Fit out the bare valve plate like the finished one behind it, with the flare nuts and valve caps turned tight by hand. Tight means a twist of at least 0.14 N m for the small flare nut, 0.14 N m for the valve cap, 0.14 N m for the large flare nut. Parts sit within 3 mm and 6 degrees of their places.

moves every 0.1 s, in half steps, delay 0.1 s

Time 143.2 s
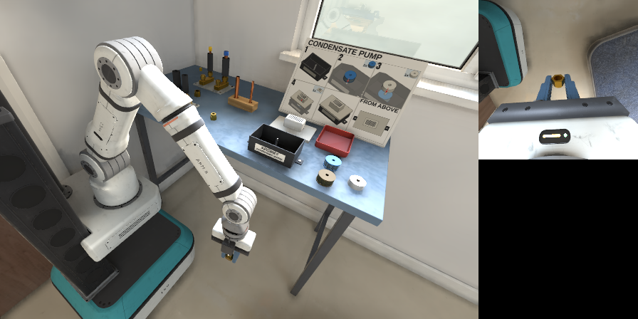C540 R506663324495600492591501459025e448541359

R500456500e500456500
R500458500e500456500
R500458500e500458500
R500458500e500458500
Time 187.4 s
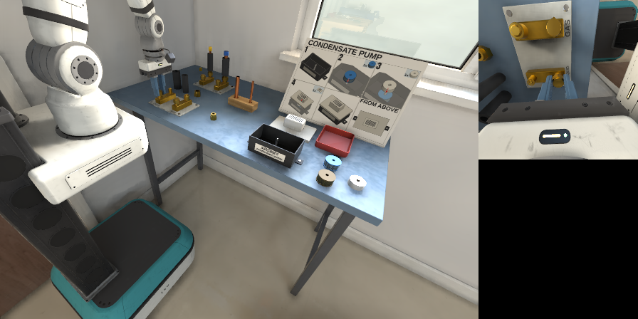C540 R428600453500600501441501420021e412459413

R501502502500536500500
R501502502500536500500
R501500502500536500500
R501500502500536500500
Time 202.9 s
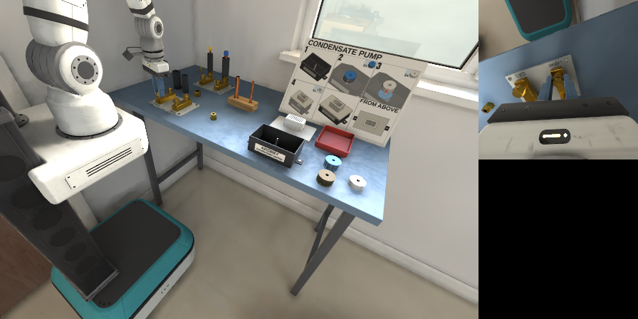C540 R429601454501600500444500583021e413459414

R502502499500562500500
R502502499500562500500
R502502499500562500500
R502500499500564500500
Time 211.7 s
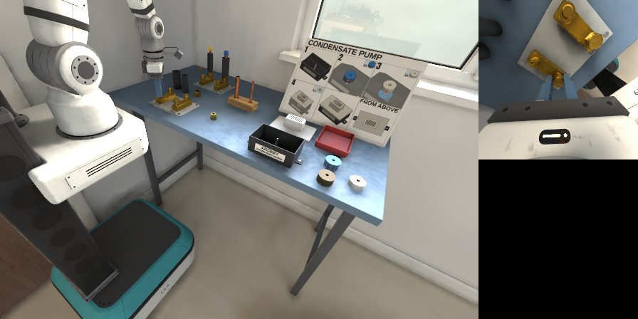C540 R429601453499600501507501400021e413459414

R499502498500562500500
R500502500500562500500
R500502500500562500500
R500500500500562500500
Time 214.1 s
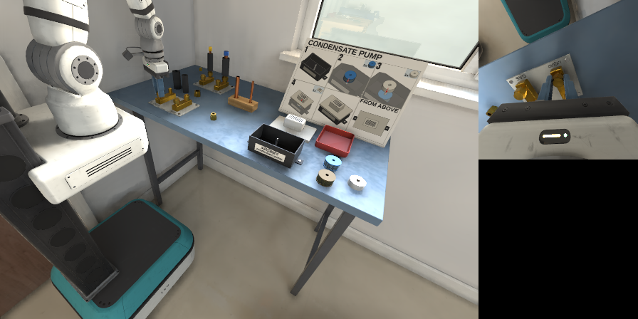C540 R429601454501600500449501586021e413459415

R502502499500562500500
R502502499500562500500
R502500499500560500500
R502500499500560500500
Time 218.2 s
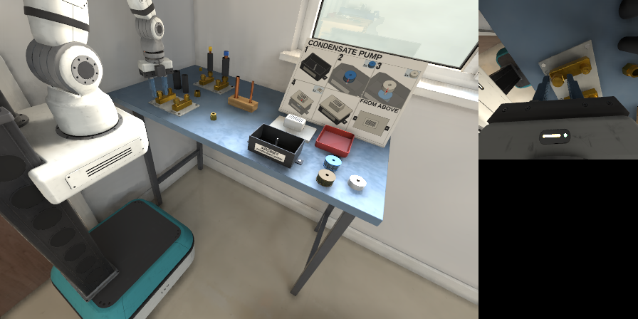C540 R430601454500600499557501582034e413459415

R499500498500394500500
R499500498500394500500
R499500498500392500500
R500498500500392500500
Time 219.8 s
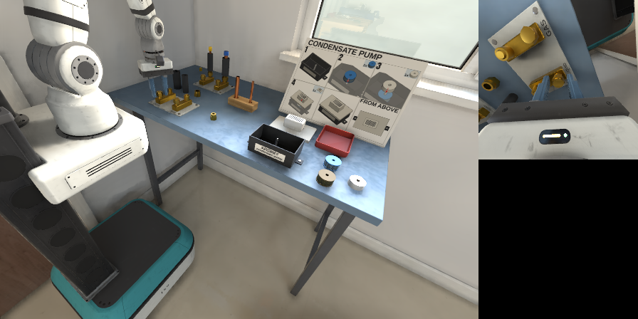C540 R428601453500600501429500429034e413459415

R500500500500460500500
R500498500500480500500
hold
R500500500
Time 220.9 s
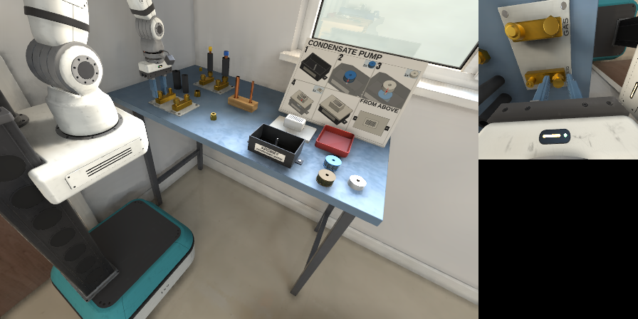C540 R428601453500600500444500417030e413459415

hold
R500500500500500500496
hold
hold
R500500500500500500496
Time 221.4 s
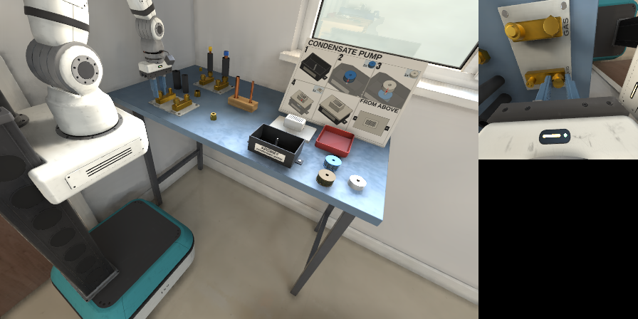C540 R428601453500600500444500417026e413459415

hold
R500500500500500500496
R499500498500500500496
hold
R500500500500500500496
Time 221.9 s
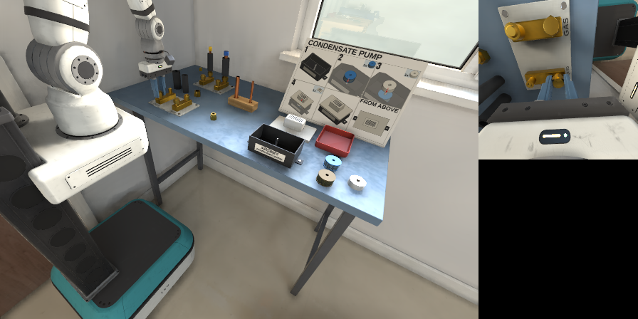C540 R428601453500600500444500417021e413459415

R500500500500500500505
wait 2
R500500500500510500500
R500500500500524500500
R500500500500534500500
R500502500500538500500
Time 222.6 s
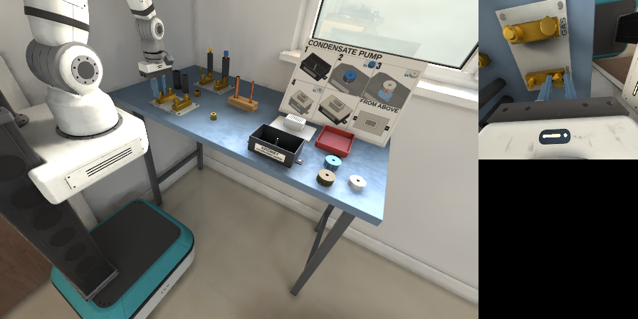C540 R428601453500600501435500424021e413459415

R500502500500538500500
R500502500500538500500
R500502500500538500500
R500502500500540500500
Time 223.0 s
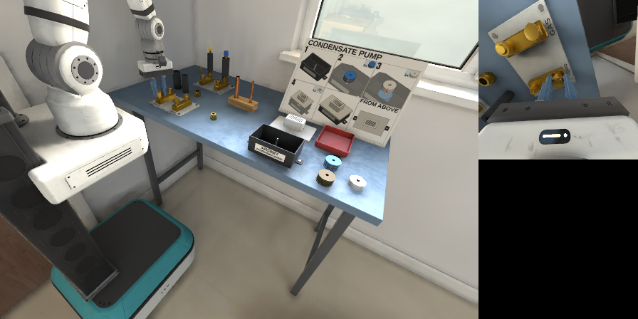C540 R428601453500600501415500447021e413459415

R500502500500540500500
R500502500500538500500
R500502500499538498500
R500500500499538498500
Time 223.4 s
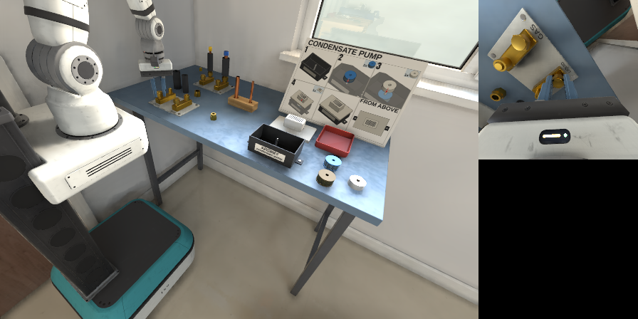C540 R428601453500600500404500472021e413459415

R500502500500538500500
R500502500500540500500
R500502500500540500500
R500500500500538500500
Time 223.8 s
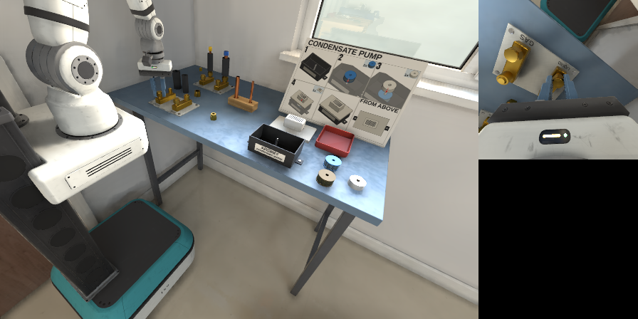C540 R428602454501600500400501497021e413459415

R502500499500538500500
R502502499500538500500
R502502499500538500500
R502502499500538500500
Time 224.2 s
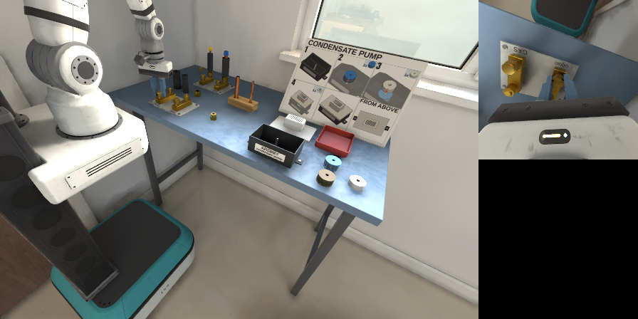C540 R428602454500600500403500524021e413459415

R502502499500540500500
R502500499500540500500
R502502499500538500500
R502502499500538500500
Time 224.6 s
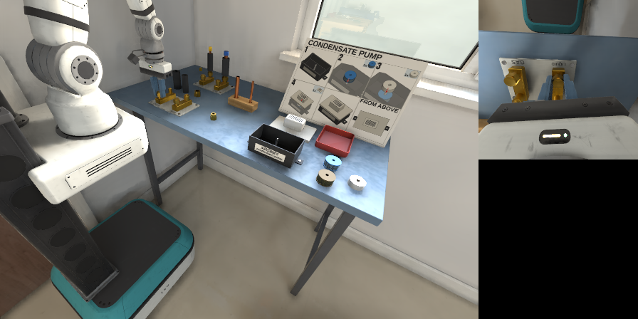C540 R428602454500600500413500550021e413459415

R502502499500538500500
R502500499500538500500
R502500499500538500500
R502502499499538498500
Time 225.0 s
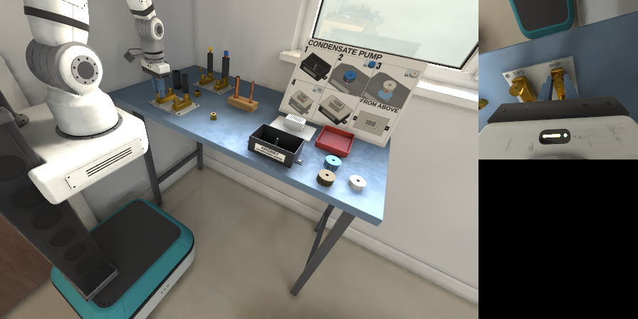C540 R428602454500600500430500571021e413459415

R502502499499538498500
R502502499500538500500
R502502499500540500500
R502502499500540500500
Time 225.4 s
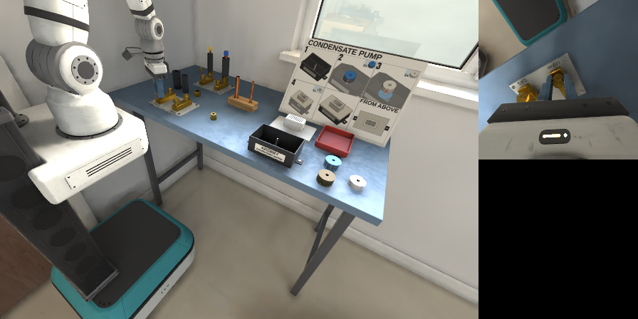C540 R429602454501600500452501588021e413459415

R502500499500538500500
R502502499500538500500
R502502499500538500500
R502502499500538500500
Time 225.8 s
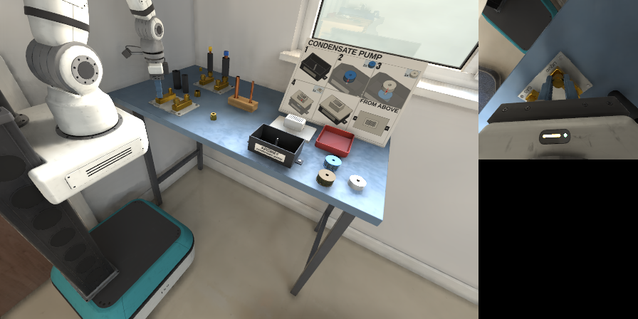C540 R429602454500600500478500598021e413459415

R502500499500538500500
R502500499500538500500
R502502499500538500500
R502502499500538500500
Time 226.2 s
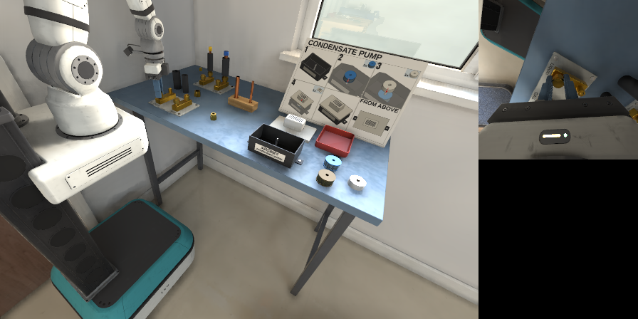C540 R429602454500600499505501600021e413459415

R502502499500540500500
R502502499500540500500
R502502499500538500500
R502502499500538500500
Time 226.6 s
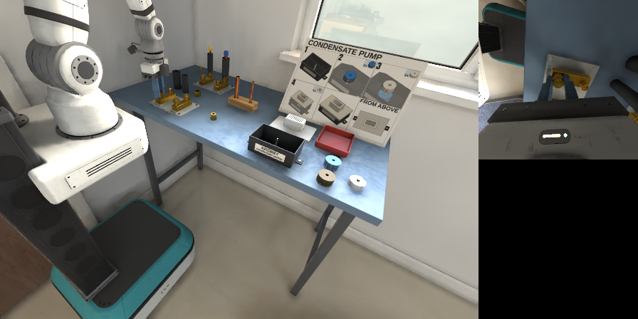C540 R429602454500600499535501594021e413459415

R502500499500534500500
R500500500500492500500
hold
hold
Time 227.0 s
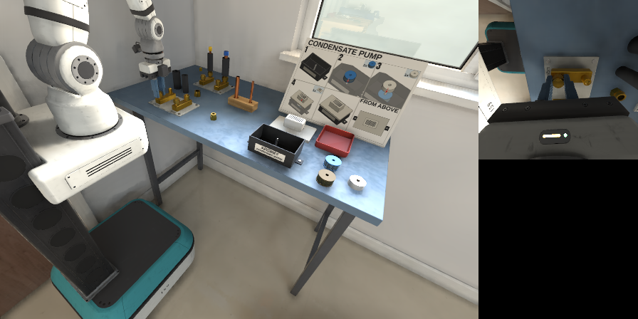C540 R429602454500600499540501592021e413459415

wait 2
R500500500500502500500
R500500500500506500500
R500500500500510500500
R500500500500510500500
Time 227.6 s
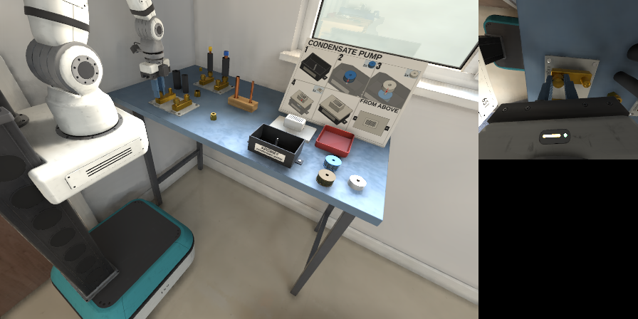C540 R429602454500600499541501591021e413459415

R500500500500508500500
hold
hold
R500500500500502500500
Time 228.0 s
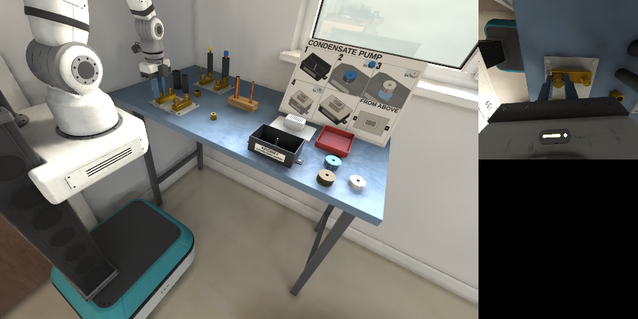C540 R429602454500600499544501590021e413459415

R500500500500504500500
R502500499500506500500
R502500499500506500500
hold
R502500499500504500500
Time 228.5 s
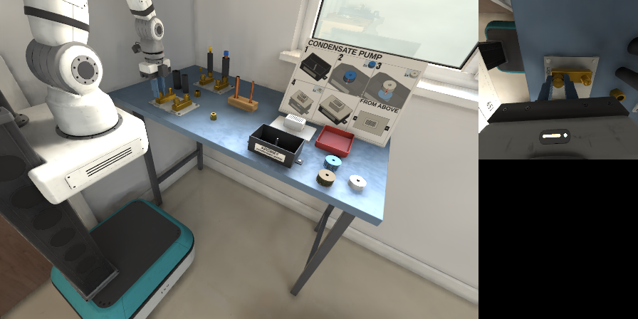C540 R429602454500600499546501589021e413459415

hold
hold
R502500499500502500514
R502500499500500500513
hold
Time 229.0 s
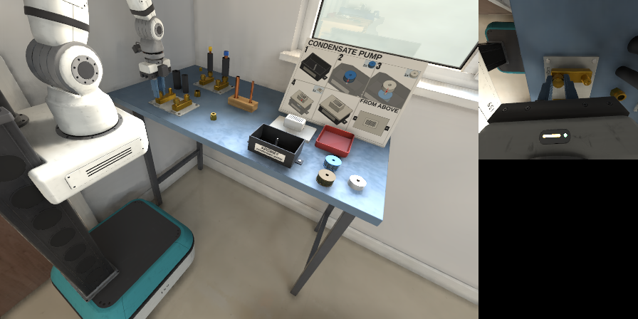C540 R429602454500600499547501588021e413459415

hold
R500500500500502500500
hold
hold
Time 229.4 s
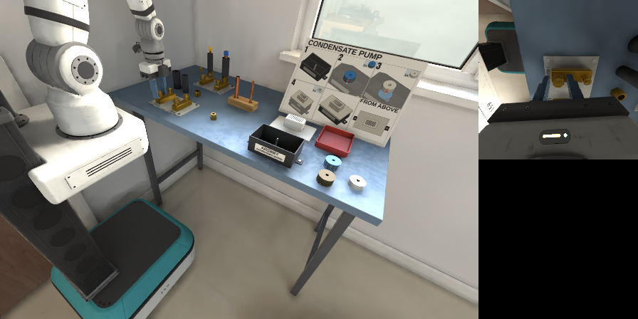C540 R429602454500600499548501588034e413459415

hold
R500474500500496500500
R502448499500492500500
R509424500499488498500
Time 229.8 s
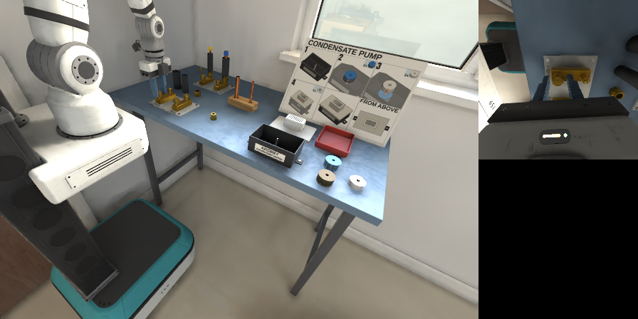C540 R430597454500600500545500589034e411457410

R519418501499482498503
R539426501500476500500
R560444496500470500500
R577460498498466501497
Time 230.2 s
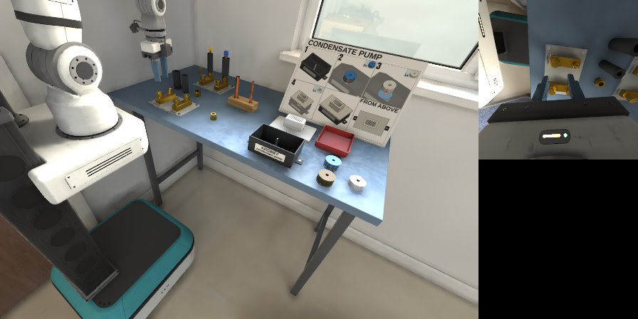C540 R437582454500600500530500595037e407455397

R587470499497464499500
R594474500499464498500
R596474499500464500500
R594474500500464500500
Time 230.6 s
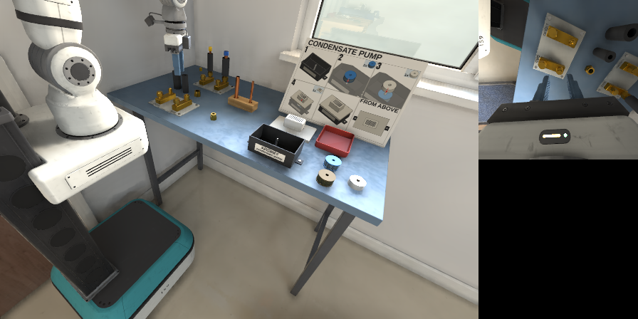C540 R455576454500600500505500600034e412455399

R592472501499464498500
R591474502499464498500
R592474504499464498503
R592480505499464498500
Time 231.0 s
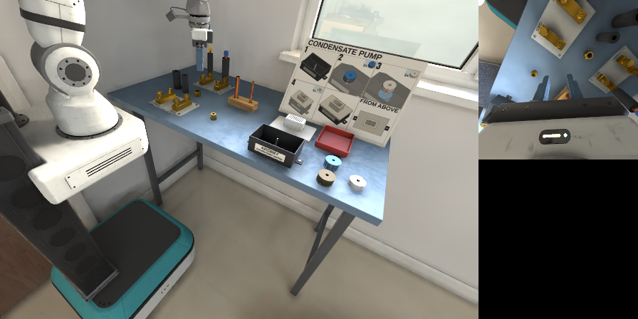C540 R474570454500600500479501598035e419457402

R590484505500464500497
R583490504500464500500
R576492505499464498500
R569498505501464497500
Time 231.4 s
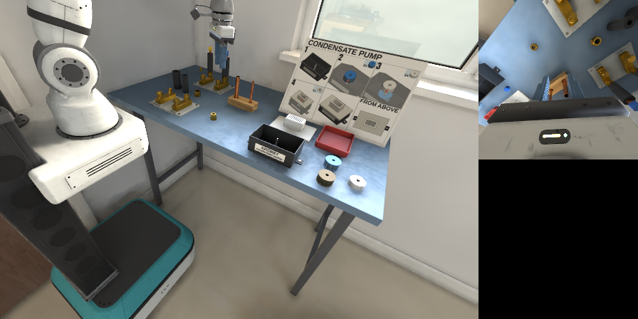C540 R491568455500600499455501589032e429460406

R566502507502464499500
R566502507500464500500
R567500508499464498500
R568500507499464498500
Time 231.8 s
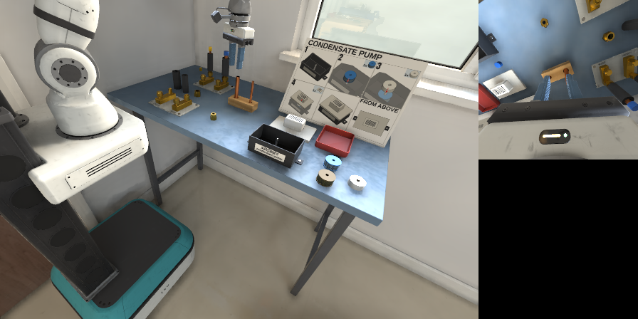C540 R505568457501600500433501574032e438464410

R567502506500466500500
R563510506500470500500
R552518507500476500500
R534526508
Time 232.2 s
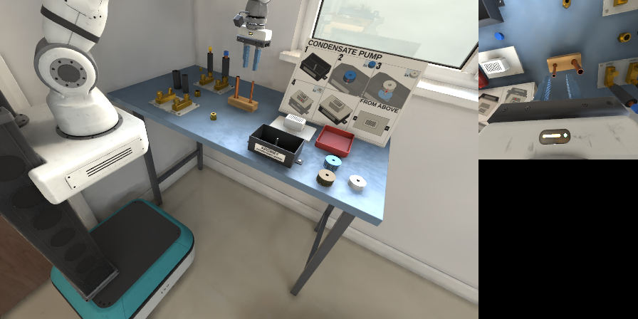C540 R517570458500600500419500558032e447470413

R520528507
R509518504501500497500
hold
hold
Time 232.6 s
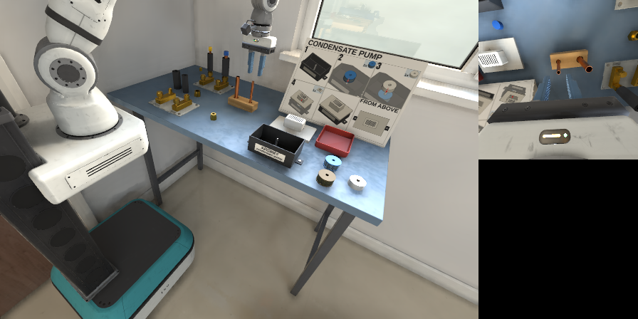C540 R520574459501600500418501557032e450472415

hold
R497510499500500500497
R495520498500500500496
R495530496
